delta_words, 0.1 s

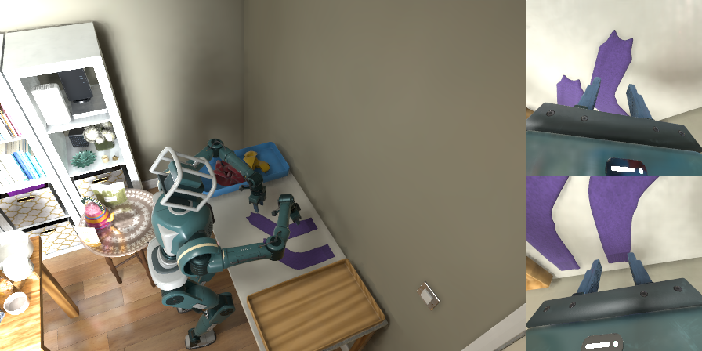R 239 1568 1146, 32 93 16, -45 0 89, 47. L 45 1571 1222, 12 99 -6, 45 0 89, 47. Base. Camera 2451, 3 73 68, 100 -4 0

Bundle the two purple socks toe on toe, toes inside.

R right 20 down 26 away 15 tipaway 1 tipright 1 L right 3 down 25 near 5 cw 3
